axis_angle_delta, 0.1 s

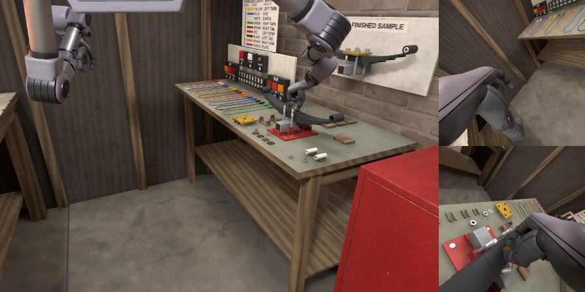R 397 -561 977, 14 -8 -99, 74 68 5, 2, tips 15 34 125, 21 59 126, 5 43 74, -11 40 66, -27 38 60. L 441 299 1143, 0 0 -100, -100 1 0, 38, tips 15 -10 115, 24 -82 117, 5 -43 74, -11 -40 66, -27 -38 59. Base. Camera -801 -149 1353, 91 -6 -41, -7 -100 -1

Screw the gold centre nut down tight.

right position: 0.0 0.2 -0.1; rotation: 0.11 -0.03 0.99 6.9; gripper: 0.0; thumb: 0.2 2.1 -0.8; index: -0.2 -2.2 -1.0; middle: 0.0 0.0 -0.3; ring: 0.0 0.0 -0.3; little: 0.0 0.0 -0.3
left position: 0.0 0.0 0.0; gripper: 3.8; thumb: 0.0 0.0 0.0; index: 0.0 0.0 0.0; middle: 0.0 0.0 0.0; ring: 0.0 0.0 0.0; little: 0.0 0.0 0.0
base: 0.0 0.0 0.0
